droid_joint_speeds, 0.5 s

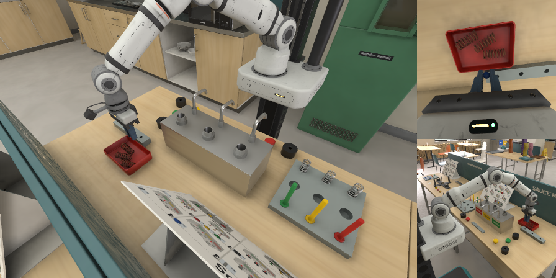R joints 20 59 69 0 53 -17, 691 -228 83, -2 1 -100, -5 -100 -1, 14. Torso joints 580. Base. Camera 903 322 556, -55 -46 -70, -63 78 -2

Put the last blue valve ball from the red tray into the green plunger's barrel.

[-0.04, -0.17, 0.08, 0.04, 0.31, 0.50, 0.91, 0.000, 0.000, 0.000, 0.000]
